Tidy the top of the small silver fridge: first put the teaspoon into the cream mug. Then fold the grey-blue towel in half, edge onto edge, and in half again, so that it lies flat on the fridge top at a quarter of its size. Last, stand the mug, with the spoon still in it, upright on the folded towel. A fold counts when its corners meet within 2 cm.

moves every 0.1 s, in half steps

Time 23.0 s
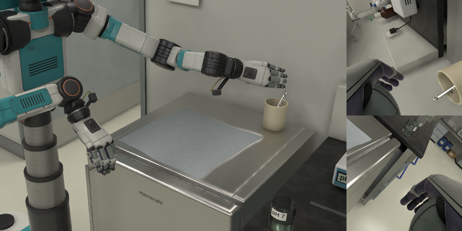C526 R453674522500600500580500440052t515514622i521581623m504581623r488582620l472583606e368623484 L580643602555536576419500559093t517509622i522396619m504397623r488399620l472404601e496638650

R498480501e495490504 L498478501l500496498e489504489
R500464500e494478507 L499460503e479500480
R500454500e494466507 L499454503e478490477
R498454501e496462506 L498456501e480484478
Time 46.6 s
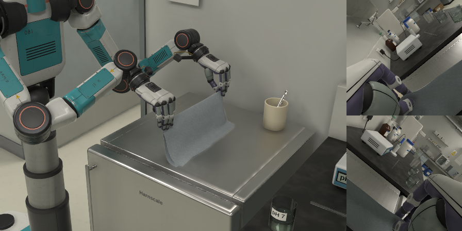C526 R498659553523596483576471442000t516535622i522549619m504547623r488548619l472550606e407645524 L542659611523596482424529558000t518453620i523440622m503452624r487452619l472450606e452665661

R468540522499500498500e477520503 L469540524
R468542522e477518503 L469542525
R470540521497500499500 L470542523499500498500
R470540521497500499500 L469540525
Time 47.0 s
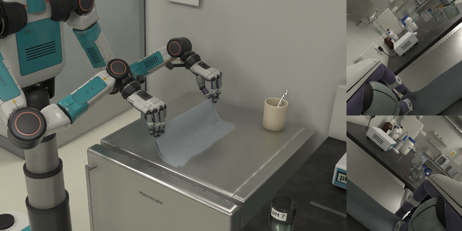C526 R492668557525595482576469443000t516535622i522549619m504547623r488548619l472550606e402650525 L536667615525595481424531557000t518453620i523440622m503452624r487452619l472450606e441668665

R470542521 L469540525
R470542521499500498500 L469540524499500498500
R470540521 L469542524
R468540522499500498500 L469540524499500498500
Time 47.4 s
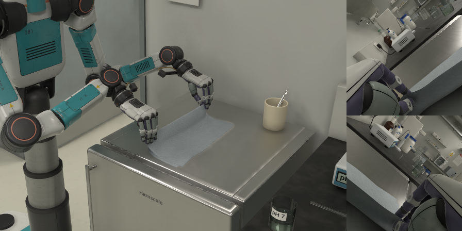C526 R486676562526595481576468443000t516535622i522549619m504547623r488548619l472550606e396654528 L530676620526595480425533557000t518453620i523440622m503452624r487452619l472450606e429670669

R472536520e481514506 L472536522
R474532517497500499500 L476532521
R484520509 L486520512
L494510507500500500500
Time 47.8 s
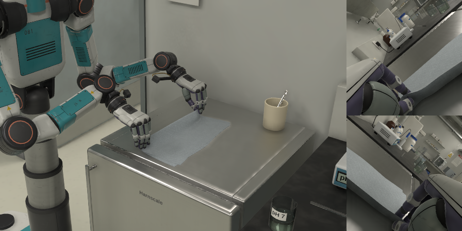C526 R481682566527594480575466443000t516535622i522549619m504547623r488548619l472550606e393657529 L525682624527594479425534557000t518453620i523440622m503451624r487452619l472450606e422670671

Lt502473484
hold
hold
R496500502t503529486i498487494m501495496r499503501l499503501 L497500503t501478487i498515495m502507495r500497501l499497501
